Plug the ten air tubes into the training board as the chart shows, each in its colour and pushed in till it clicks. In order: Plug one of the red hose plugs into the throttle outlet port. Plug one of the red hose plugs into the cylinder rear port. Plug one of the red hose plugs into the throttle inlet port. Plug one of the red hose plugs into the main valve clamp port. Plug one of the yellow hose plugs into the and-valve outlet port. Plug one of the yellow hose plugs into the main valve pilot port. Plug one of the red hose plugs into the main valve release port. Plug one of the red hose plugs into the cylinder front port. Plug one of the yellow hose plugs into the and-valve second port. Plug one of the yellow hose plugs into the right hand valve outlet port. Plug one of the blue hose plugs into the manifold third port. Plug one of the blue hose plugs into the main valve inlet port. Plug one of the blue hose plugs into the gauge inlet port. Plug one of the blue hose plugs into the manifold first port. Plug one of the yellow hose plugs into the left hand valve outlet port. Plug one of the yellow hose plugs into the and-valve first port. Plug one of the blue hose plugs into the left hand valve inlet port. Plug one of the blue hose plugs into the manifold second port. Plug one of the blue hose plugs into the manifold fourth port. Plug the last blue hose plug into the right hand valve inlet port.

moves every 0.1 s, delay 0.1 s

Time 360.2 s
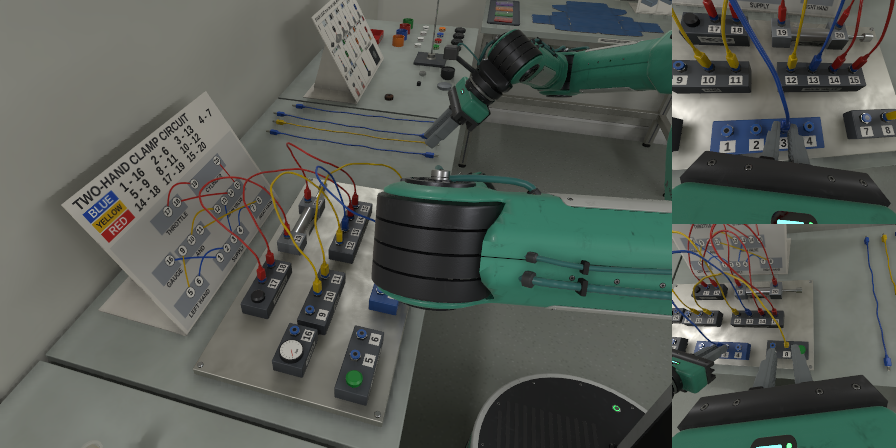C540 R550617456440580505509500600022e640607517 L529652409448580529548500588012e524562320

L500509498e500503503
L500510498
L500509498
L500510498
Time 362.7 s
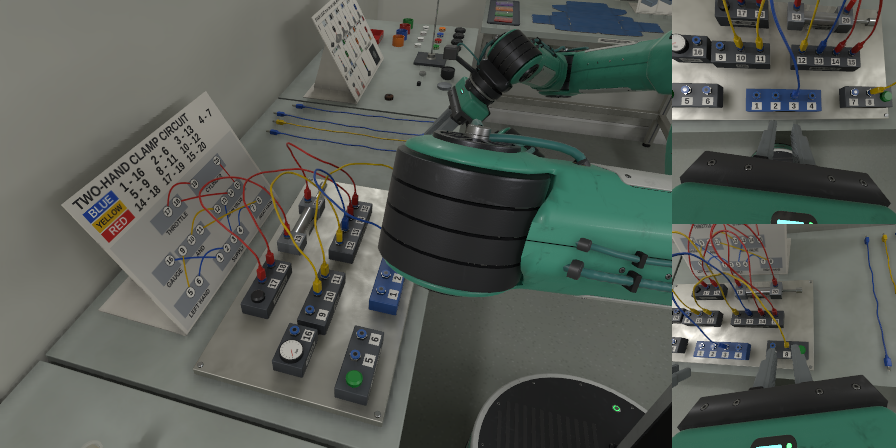C540 R550617456440580505509501600022e639607517 L544630395466592517543499590022e526543306

L510457471494498486500e509473466
L508456471494498487500e510477466
L506457471494497488500e511482467
L504457471494497488500
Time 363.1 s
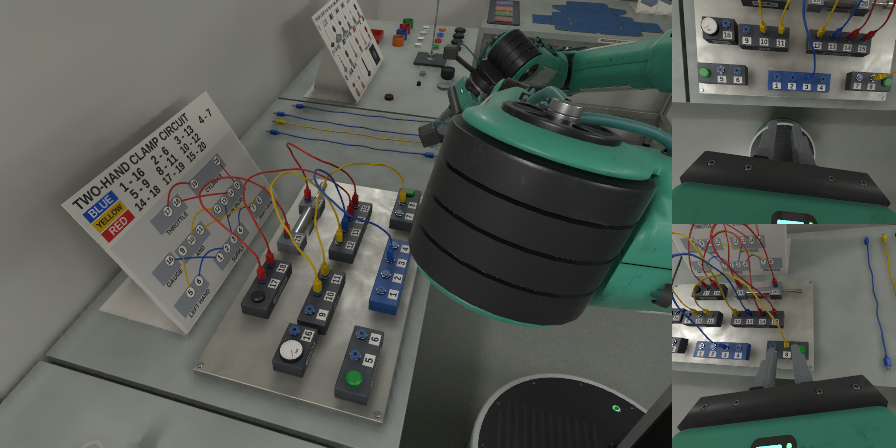C540 R550616456440580505509500600022e640607517 L548613383483598509540499592022e530532292

L501457471494498488500
L499464476495498490500
L499474482497499493500
L500486491
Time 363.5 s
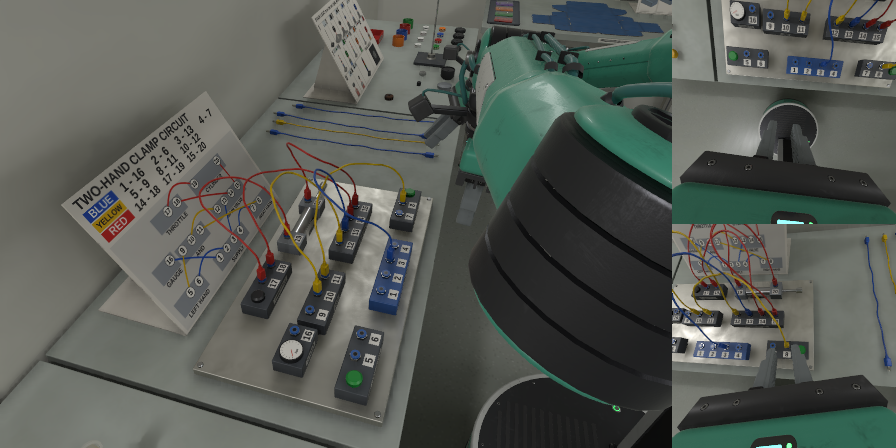C540 R550616455440580505509500600022e640607517 L548597373498600501537500593022e535529280

hold
L501499499
hold
hold
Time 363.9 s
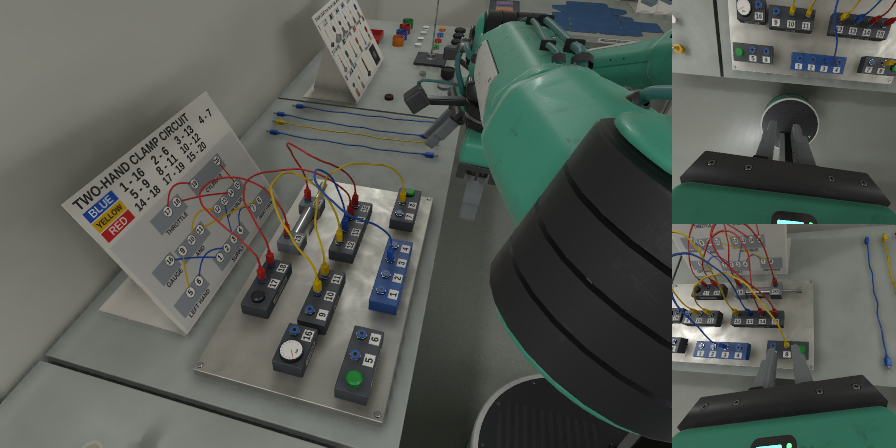C540 R549617456440580505509500600022e640607517 L548595371499600501537500593022e535529280

B501496500
B504489500
B508481500
B511473500
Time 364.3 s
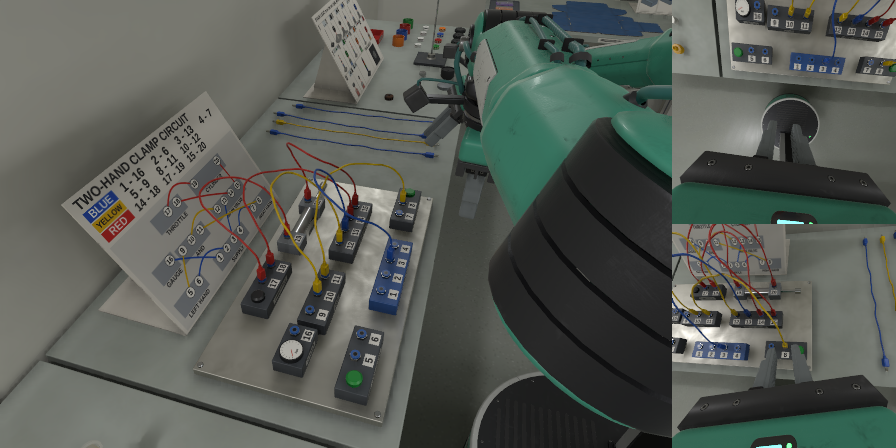C540 R549616459440580505509500600022e639607521 L548595375499600501537499593022e535529284

B513465500
B515458500
B518452500
B521446501
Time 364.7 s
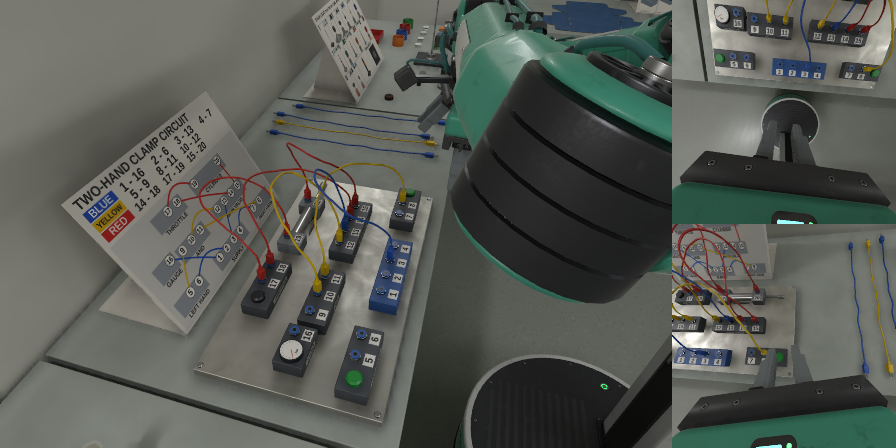C540 R548616477440580505509500600022e638607539 L547595393499600501537499593022e534529302

B522441501
B524437500
B525434500
B526432500
